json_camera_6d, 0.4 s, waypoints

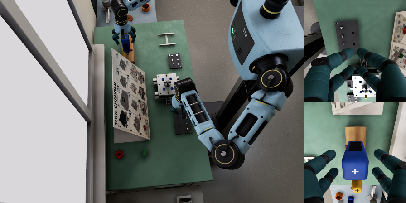R -146 -337 1311, 2 41 91, -100 9 -1, 63, tips 18 -40 131, 19 40 131, -19 40 131, -19 -40 131. L 132 37 1157, 2 42 91, -100 2 2, 3, tips 19 10 131, 19 -10 131, -19 -9 131, -19 10 131. Base. Camera 2106, -2 -41 -91
{"right": {"position": [-0.146, -0.337, 1.311], "rotation": [0.090, 0.908, -0.409, -0.996, 0.092, -0.014], "gripper": 0.063, "thumb": [0.018, -0.040, 0.131], "index": [0.019, 0.040, 0.131], "middle": [-0.019, 0.040, 0.131], "ring": [-0.019, -0.040, 0.131]}, "left": {"position": [0.132, 0.037, 1.157], "rotation": [0.011, 0.909, -0.416, -1.000, 0.020, 0.016], "gripper": 0.003, "thumb": [0.019, 0.010, 0.131], "index": [0.019, -0.010, 0.131], "middle": [-0.019, -0.009, 0.131], "ring": [-0.019, 0.010, 0.131]}, "base": [0.000, 0.000, 0.000]}

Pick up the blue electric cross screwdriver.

{"right": {"position": [-0.147, -0.318, 1.353], "rotation": [0.090, 0.908, -0.408, -0.996, 0.091, -0.018], "gripper": 0.064, "thumb": [0.018, -0.039, 0.131], "index": [0.019, 0.039, 0.131], "middle": [-0.019, 0.039, 0.131], "ring": [-0.019, -0.040, 0.131]}, "left": {"position": [0.132, 0.037, 1.157], "rotation": [0.011, 0.910, -0.415, -1.000, 0.020, 0.016], "gripper": 0.003, "thumb": [0.019, 0.010, 0.130], "index": [0.019, -0.009, 0.131], "middle": [-0.019, -0.009, 0.131], "ring": [-0.019, 0.010, 0.131]}, "base": [0.000, 0.000, 0.000]}
